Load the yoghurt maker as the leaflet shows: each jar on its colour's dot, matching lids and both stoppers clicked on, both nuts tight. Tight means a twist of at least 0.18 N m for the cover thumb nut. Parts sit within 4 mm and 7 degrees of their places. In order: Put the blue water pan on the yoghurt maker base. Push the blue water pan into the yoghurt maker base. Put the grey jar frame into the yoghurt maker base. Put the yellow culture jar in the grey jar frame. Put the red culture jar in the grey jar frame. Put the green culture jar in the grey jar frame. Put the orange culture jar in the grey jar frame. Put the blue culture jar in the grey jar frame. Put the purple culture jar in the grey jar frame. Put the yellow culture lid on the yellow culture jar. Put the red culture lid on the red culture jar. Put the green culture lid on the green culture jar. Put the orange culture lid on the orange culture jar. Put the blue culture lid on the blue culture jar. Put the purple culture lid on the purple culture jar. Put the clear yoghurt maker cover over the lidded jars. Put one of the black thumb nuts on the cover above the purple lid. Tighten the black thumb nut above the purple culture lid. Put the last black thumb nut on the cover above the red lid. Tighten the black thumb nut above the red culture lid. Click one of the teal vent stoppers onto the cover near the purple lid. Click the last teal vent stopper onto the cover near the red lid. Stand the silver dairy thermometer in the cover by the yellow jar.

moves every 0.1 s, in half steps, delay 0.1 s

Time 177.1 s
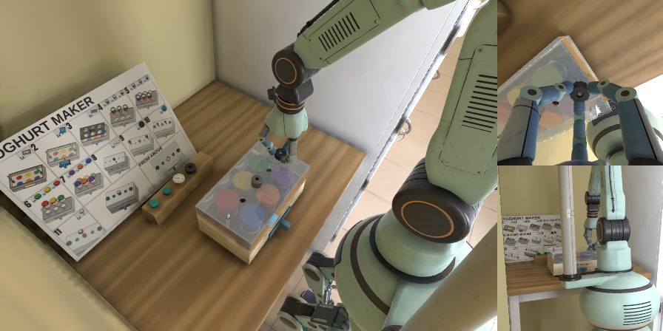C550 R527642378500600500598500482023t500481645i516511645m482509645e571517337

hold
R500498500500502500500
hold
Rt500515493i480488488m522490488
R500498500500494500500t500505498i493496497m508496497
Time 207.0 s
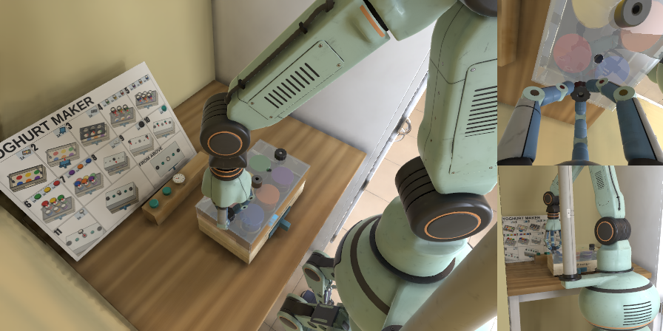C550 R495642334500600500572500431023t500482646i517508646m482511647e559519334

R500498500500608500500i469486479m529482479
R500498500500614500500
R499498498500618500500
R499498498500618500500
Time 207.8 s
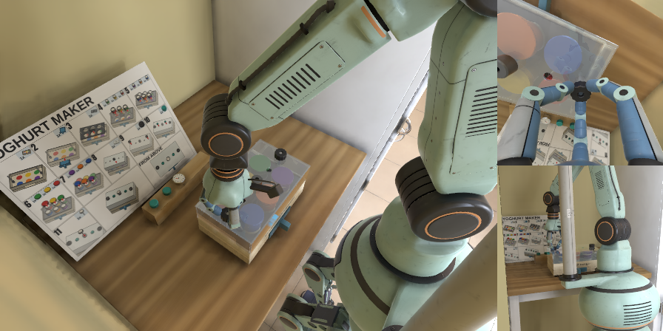C550 R496642334500600500424500436023t500482646i518508646m483511646e559519334

R496498501500618500500
R497498503500614500500
R497498503500616500500
R497498503501618502500i467489479m528482480
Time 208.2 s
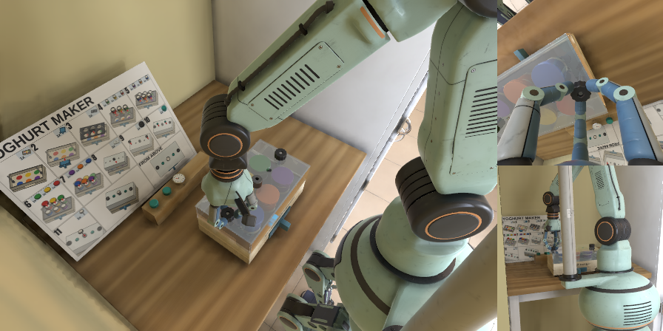C550 R495642334501600500402501518023t500482646i518508646m483511646e559520334

R498498504501614502500
R498498504498614501500
R498498504498614501500
R500498506500618500500
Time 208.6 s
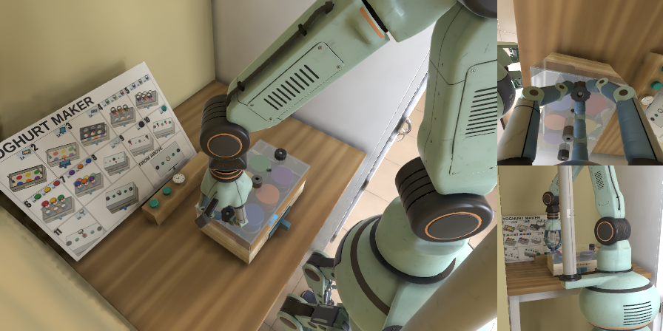C550 R495642334500600500450500587023t500481646i517508646m482510646e559520334

R501498504500616500500
R501498504500616500500
R501498504500614500500
R503498503500614500500i468490480
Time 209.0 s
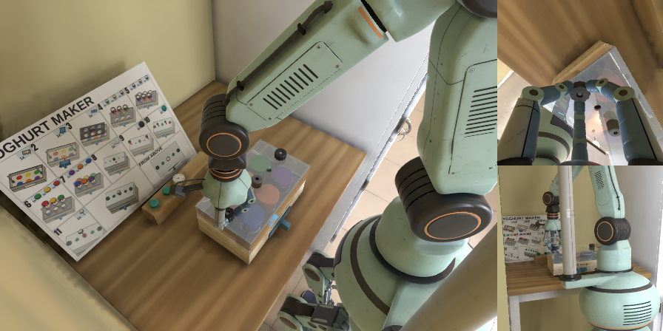C550 R495642334500600500535500594023t500481646i517508646m481509646e558520334

R503498503500614500500
R501498502500600500500
R501498502500580500500
R503498500500544500500
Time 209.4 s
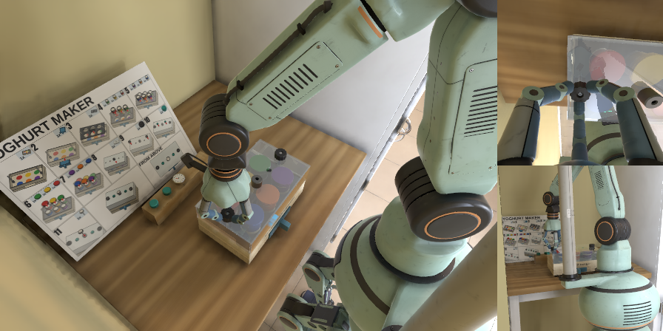C550 R495642334500600500591500542023t500481646i516509646m481509646e558520334

R503498500
Rm531484479
hold
Rt500517492i477490486m524488486
R503500500500494500500t500506497i491497496m509496496
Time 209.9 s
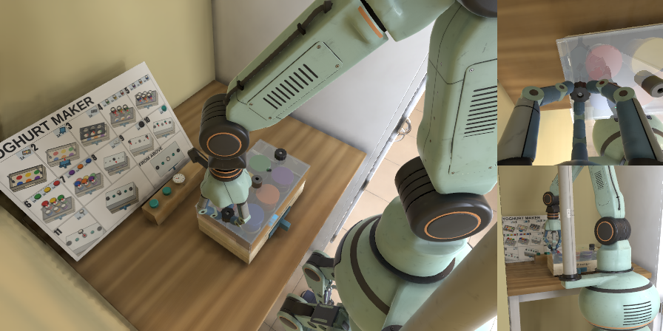C550 R495642334500600500596500530023t500481646i516509646m481509646e558520334

R503500500500484500500t500499500i501501500m499500500
R503502500500460500500t500497500i503502500m498501500
R502502499500434500500t500496500i504502500m496502500
R502500499500410500500t500494500i507504500m495505500
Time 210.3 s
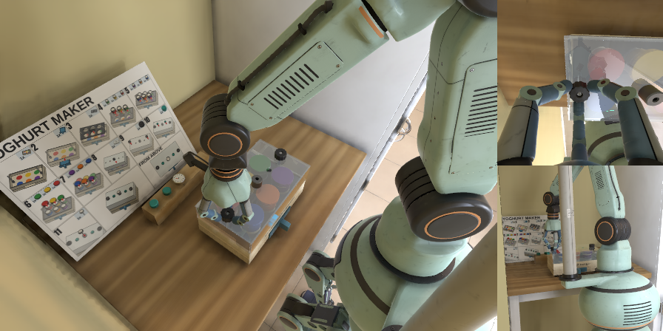C550 R495642334500600500587500549029t500478646i518511646m479510647e559520334

R500500500500394500500t500494500m497503500
R500500500500388500500t500497500m499502500
R500500500500384500500i501501500
R500500500500382500500
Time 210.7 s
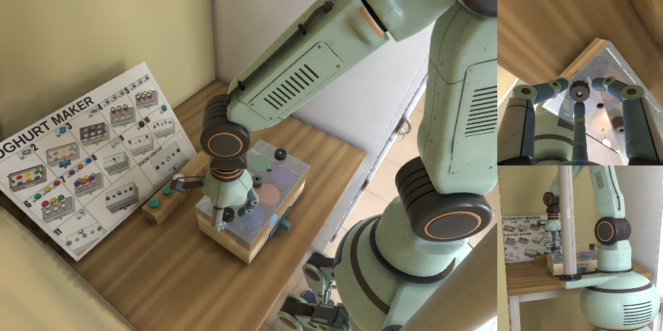C550 R495642334500600500536500593040t500472646i524514647m475513647e558520334

R500500500501382502500
R498500501501384502500
R500500500502382499500
R500500500502382499500
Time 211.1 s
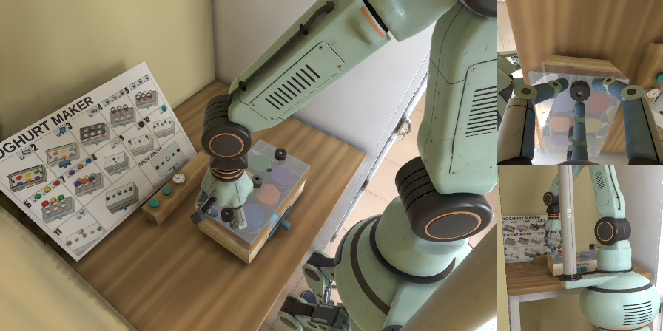C550 R495642334499600500441500581040t500472646i524514647m475514647e559519334

R500500500500384500500
R500500500500384500500
R500500500502384499500
R500500500502386499500
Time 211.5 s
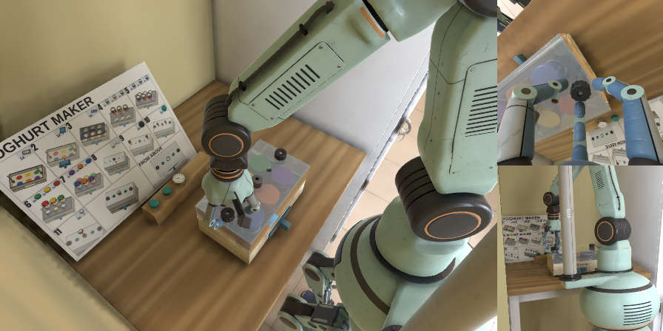C550 R495642334500600500400500505040t500472646i524514647m475514647e559519334

R500500500500386500500
R500500500500386500500
R500500500502382499500
R500500500502382499500
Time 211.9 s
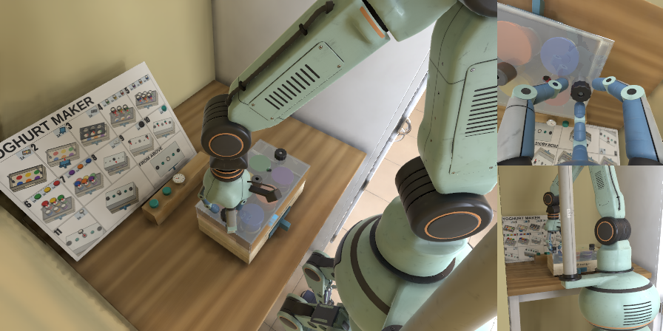C550 R495642334500600500432500427040t500472646i524514647m475514647e559520334

R499500498500384500500
R500500500500384500500
R500500500500384500500
R500500500500384500500
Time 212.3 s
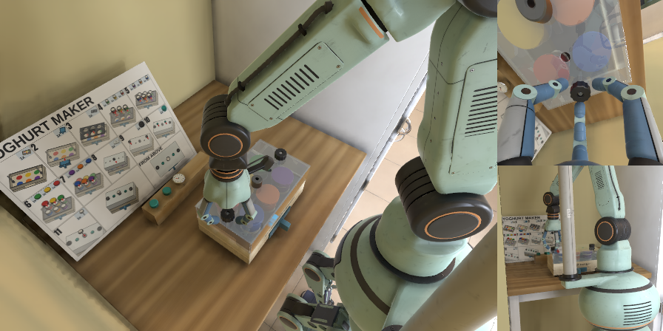C550 R495643334500600500513500401040t500472646i524514647m475514647e558520334

R500500500500388500500
R500500500501406502500
R500500500501428502500t500505500i495497500m506498500
R500500500502452499500t500511500i490494500m511494500
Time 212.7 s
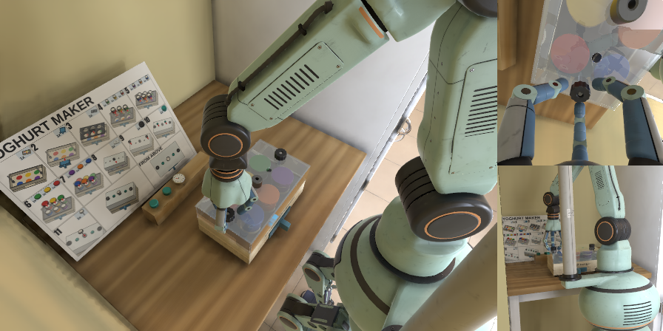C550 R495643334500600500578500437040t500472646i524514647m475514647e559520334

R500500500502474499500t500504500i497498500m503498500
R500500500500488500500t500507498i491494496m509495496
Rt500512494i484490491m517490490
Rt500516492i480488488m522488487
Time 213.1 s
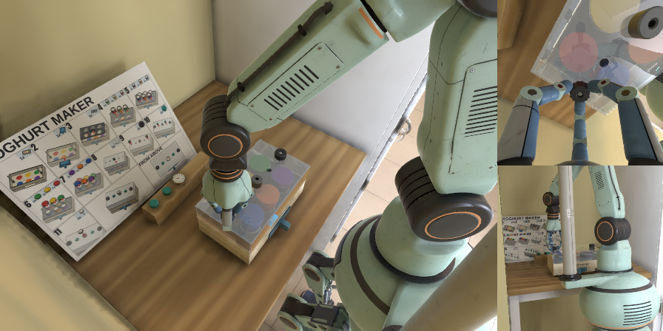C550 R495643334500600500588500453025t500479646i517510646m482510646e558520334

Rm521489488
R500498500500502500500
R500498500500512500500
R500498500500526500500
R500498500500548500500m519488489
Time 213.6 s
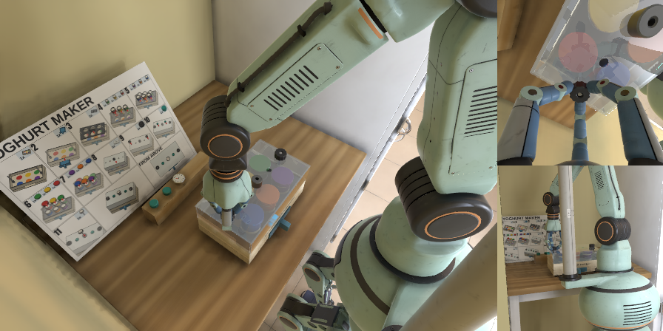C550 R495643334500600500586500449023t500480646i517509645m483510646e558520334

R498498501498568501500
R498498501498584501500
R500498500500592500500t500516492i480489488m521487487
R500498500500594500500t500518491i477488486m523486485
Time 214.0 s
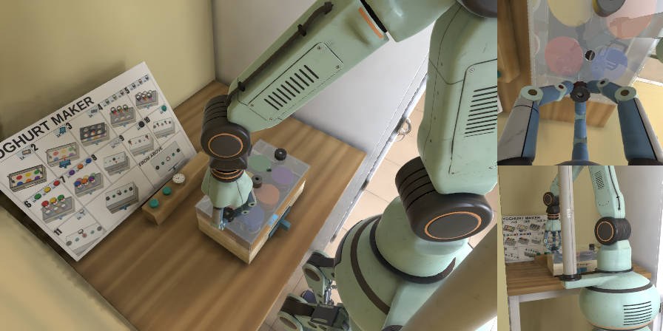C550 R495643334500600500553500415023t500481645i517509645m483510646e558520334

R498498501500596500500t500520489i475486483m526484482
R498498501500596500500t500521488i473486482m527483481
R498498501500596500500
R498498501500592500500
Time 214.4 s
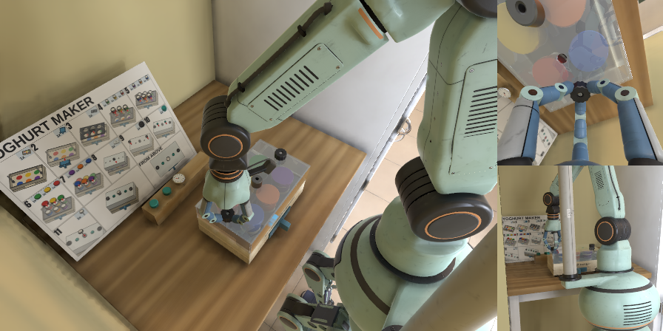C550 R495643334500600500484500401023t500481645i517510645m483510646e558520334

R498498501498588501500
R498498501498580501500
R498498501500572500500
R498498501500570500500
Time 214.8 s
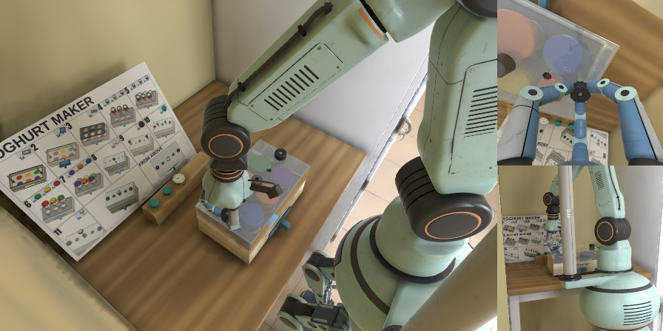C550 R495643334500600500427500432023t500481645i517510645m483510646e558520334

R498498501500570500500
R498498501500568500500
R498498501500568500500
R500498503500570500500
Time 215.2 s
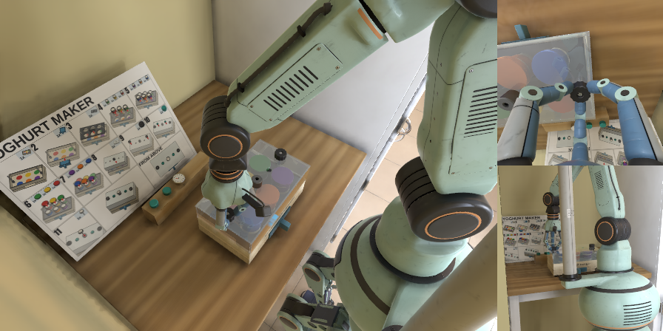C550 R495643334500600500403500477023t500481645i517510645m483510646e558520334

R500498503500570500500
R500498503500568500500
R500498503500568500500
R500498503500570500500
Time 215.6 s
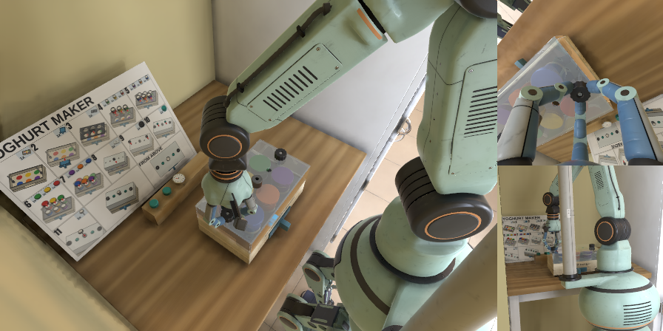C550 R495643334500600500404500529023t500481645i517509645m484510646e558520334

R501498502500568500500
R500498500500568500500i471488482m524482482
R500498500500568500500
R498498501501550502500
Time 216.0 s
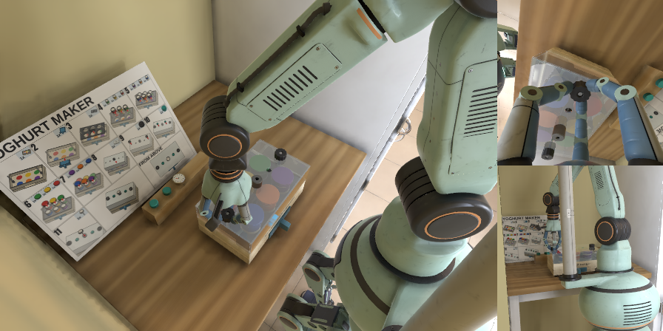C550 R495643334500600500432500573023t500481645i518507645m485511645e558520334

R498498501501532502500i470490481m522480482
R500500500499486498500i469492482m521479483
hold
R500500500500492500500
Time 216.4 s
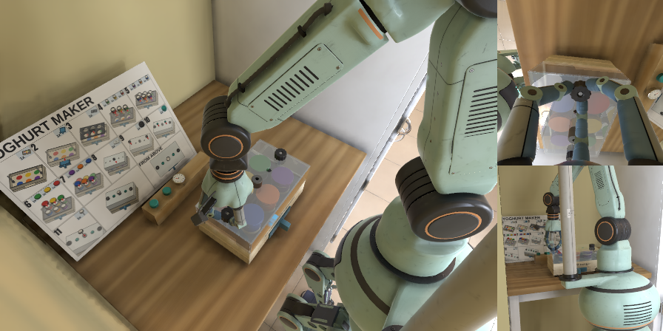C550 R495643334500600500445500584023t500481645i519507646m485511645e558520334

hold
hold
R500498500t500511495i484494492m512489492
Rt500499500i499500500m501500500
R500494500t500498500i502501500m498501500
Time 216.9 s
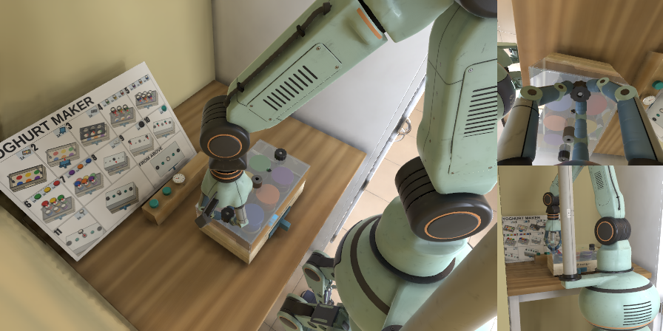C550 R495643334500600500442500581024t500480645i519508646m484511646e558520334

R500490500t500496500i503502500m497501500
R500478500t500496500i503502500m497501500
R498468501i502502500
R482462507500494500500i502502500m496502500
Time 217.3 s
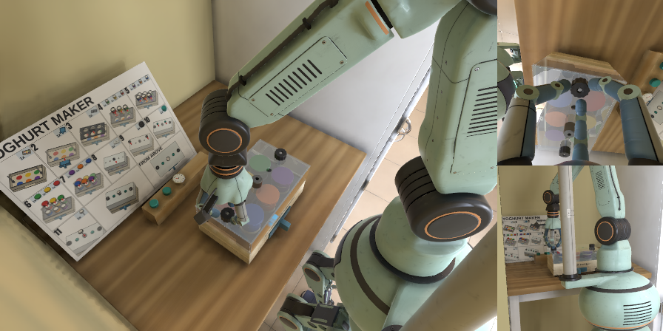C550 R495639334500600500442500582032t500475646i522510646m481513646e560519334

R460464515500488500500t500498501i499502500m498499500
R433490526500482500500t500503499i493498498m505495498
R411518534502476499500t500501501i499501501m500499501
R400530537502472499500t500507498i491496497m508495497
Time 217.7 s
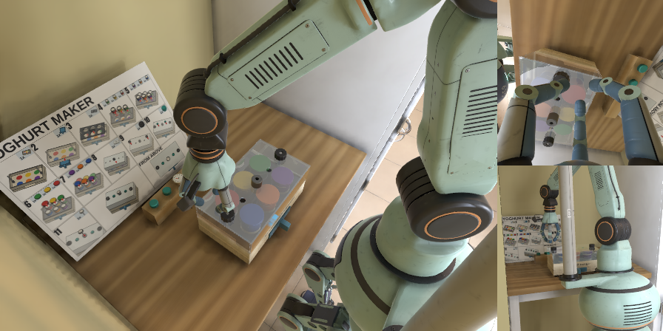C550 R484635338500600500434500575030t500475646i519511645m481511645e557520334

R402532536500470500500t500499501i501501501m498501501
R403534537500470503500t500499501i503502501m497502501
R403538537500470503500
R411546534501474502500
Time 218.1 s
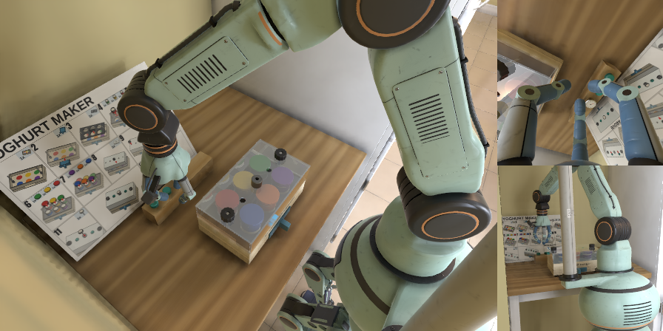C550 R463642346501600499419501558030t500476646i520512646m480511646e537530338

R425552529501478502500
R453550519503484503500
R478542508503490503500
R496522501500496503500
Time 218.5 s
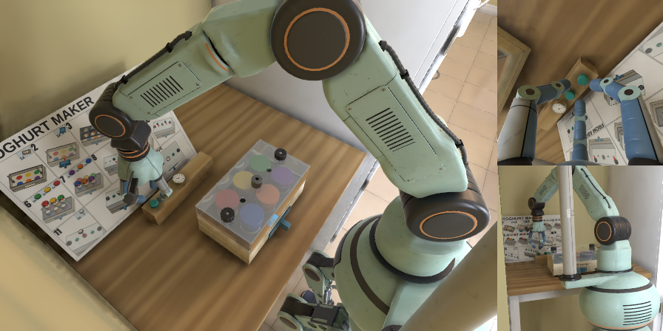C550 R449653352501600500411501546033t500476647i521512646m479512646e523543341

R500506500
hold
hold
R497514500
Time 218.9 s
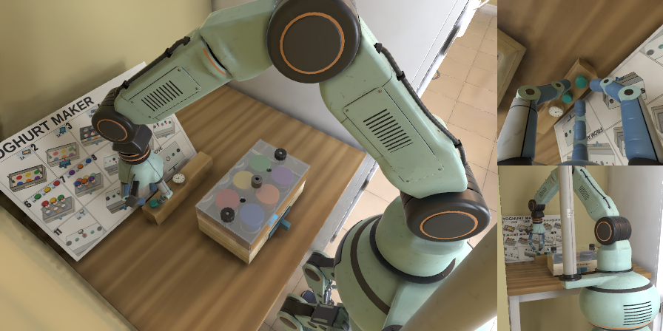C550 R449654352500600500411500545033t500476647i521512646m479512646e521544341

R496528501
R496532501
R498528501t500506500i495497500m505497500
R500518500t500512500i490494500m510494500
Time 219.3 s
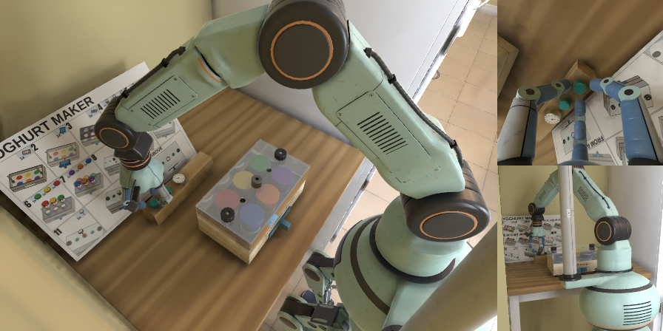C550 R448660352500600500411500545032t500476647i521512647m479512646e519546341

R500508500i490494500
Rt500504498i495497498m505497498
Rt500507496i491495495m509495495
Rt500511493i487492491m514492491
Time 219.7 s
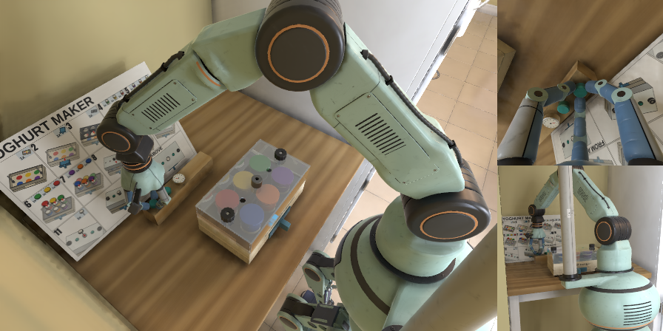C550 R448661352500600500411500545018t500483647i515509647m485509647e518548342

Rm513493492
R502498499t500510495
R502484499i487493493m512493493
R503466500
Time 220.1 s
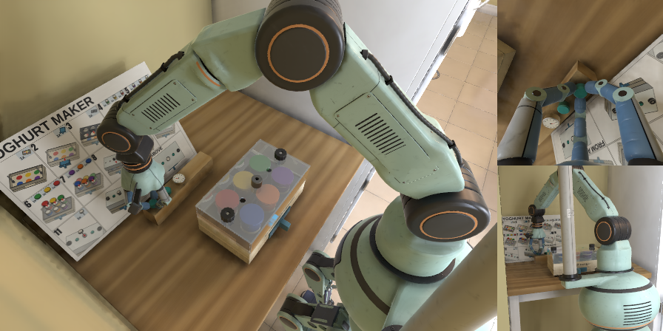C550 R449661352500600500411500545017t500484646i515508646m486508646e518547342

R510440502
R524420506500502500500
R549420511
R573432515500504500500
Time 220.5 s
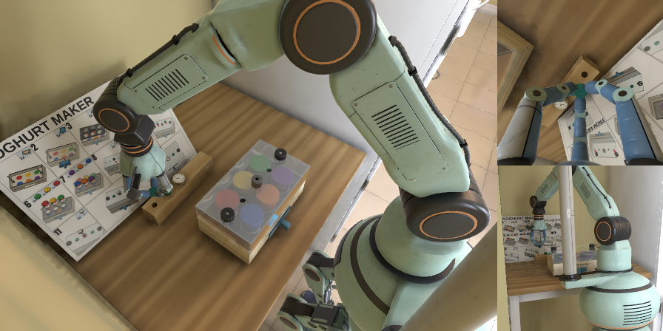C550 R452647353499600500411499546017t500484646i515508646m486508646e525541341

R589450519
R599468524500504497500
R604480524500504497500
R606488523500504497500
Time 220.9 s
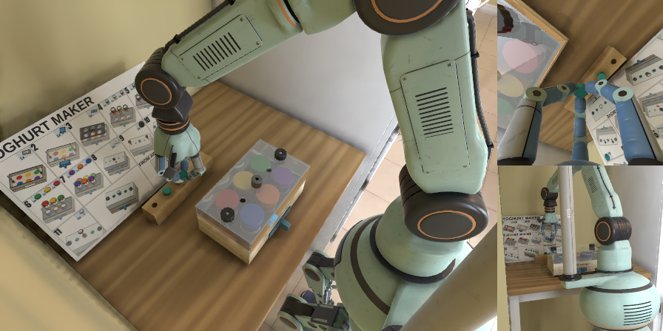C550 R472637357499600500412499548017t500484646i515508646m486508646e542528341

R609490523500504497500
R607490525
R607488525500504497500
R606490523500504497500
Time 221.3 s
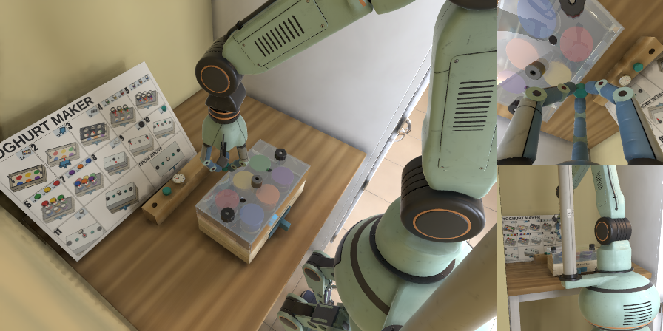C550 R496634362499600500414499550017t500484646i515508646m486508646e559520339

R603492523502504499500
R595496522
R565508515500502497500
R532520507
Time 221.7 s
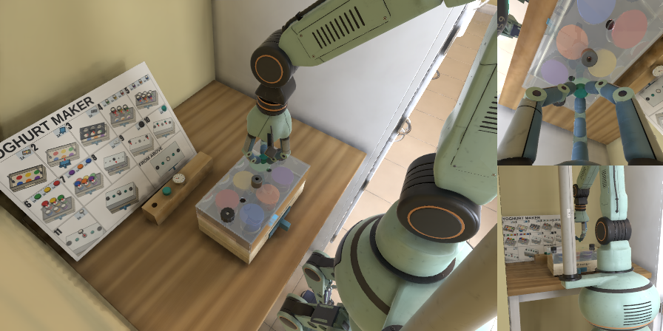C550 R517633367499600501415499552017t500484646i515508646m486508646e575516333

R511516504
hold
hold
R500500500
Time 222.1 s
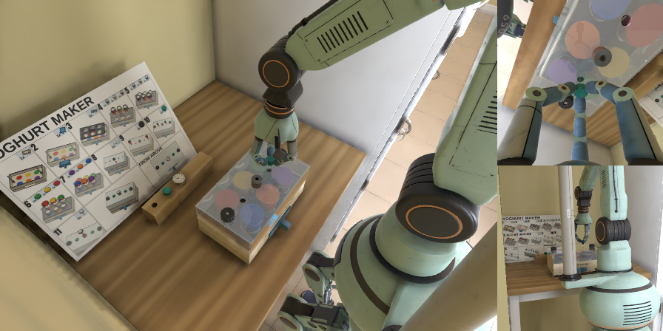C550 R520636367500600500415500553017t500485646i515508646m486508646e576516333

R500502500
R499510498
R500518497501500502500
R500522497
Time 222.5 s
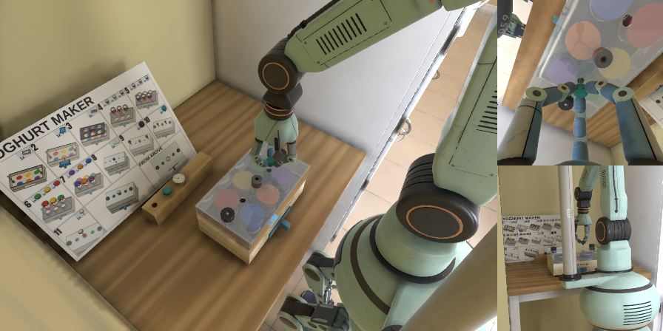C550 R520637367500600501415500553017t500485646i515508646m486508646e575516333

R500520497
R499516498
R500514500
R500514500
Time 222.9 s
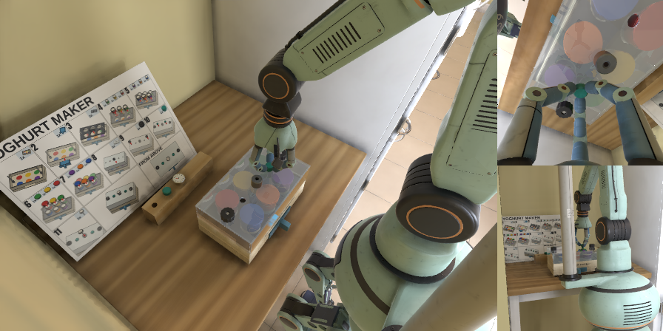C550 R519641367500600501415499553017t500485646i515508646m486508646e573516335

R500512500
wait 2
Rt500507497i491495495m509494495
R500500500t500502499i497498499m503498499
R500496500t500499500i501500500m499500500
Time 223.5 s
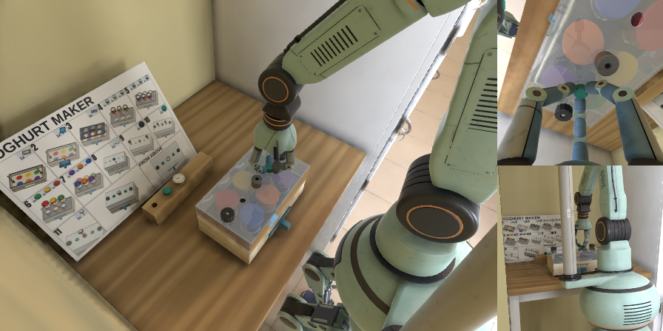C550 R520643367500600501415499553017t500485646i515509646m485508646e571517336

R500492500t500497500i503501500m498501500
R500482500t500496500i503502500m497502500
R497470500
R482460497500498500500t500497500
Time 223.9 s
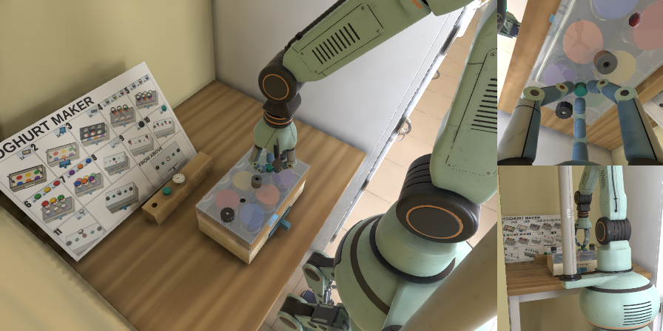C550 R519641367500600501415499553022t500481646i517510646m483509646e573516335

R462458495500496500500t500498500i501501500m498501500
R435476495500494500500t500498500i501501500
R413500493500492500500t500497500i503501500m497501500
R401512492499490498500
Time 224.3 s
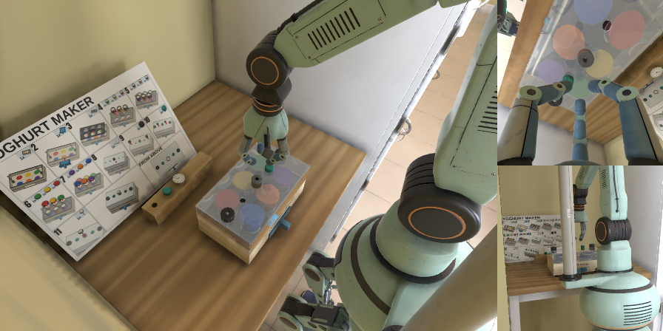C550 R511633366499600501414499550028t500478646i519511646m481511646e572516335

R401516492498488501500
R401518492498488501500
R401516492498488501500
R399516492500488503500
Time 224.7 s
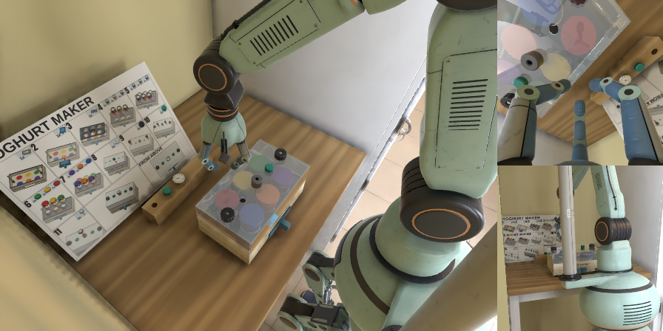C550 R490636364501600501410500543033t500476646i521512646m479512646e555522340

R401518492500488503500
R404524492498488501500
R407532492500490500500
R424550494501492502500
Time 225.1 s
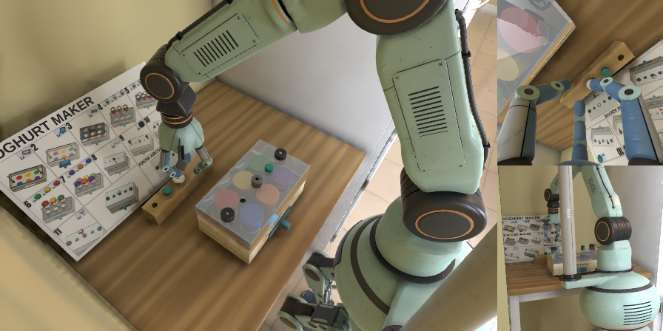C550 R468640362501600500406501534033t500476646i521512646m479512646e538531343

R444562495500492503500
R467554499500494503500
R487540500
R497520500500498503500
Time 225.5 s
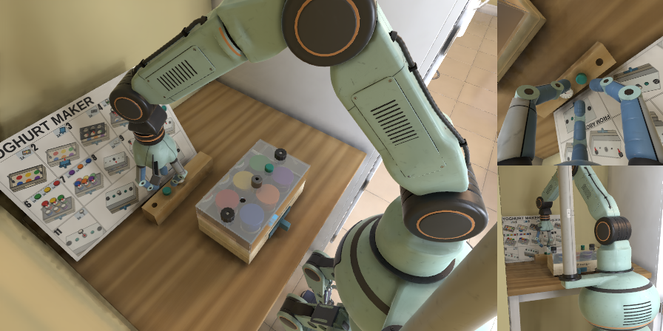C550 R455652361501600500404501529033t500476646i521512646m479512646e525541345

hold
hold
hold
R501514502
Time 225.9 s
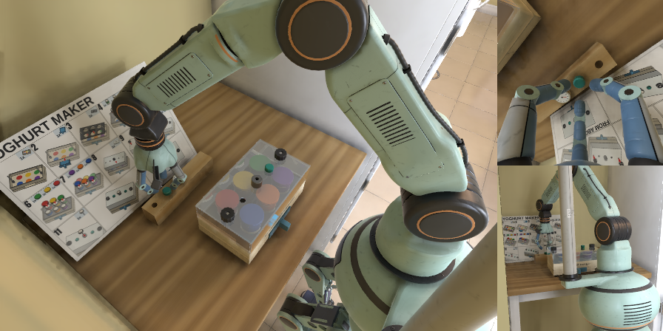C550 R455654361500600500404500528033t500476646i521512646m479512646e525542345

R503526500
R502530499
R500528500t500505500i495498500m505498500
R500518500t500511500i490495500m510495500
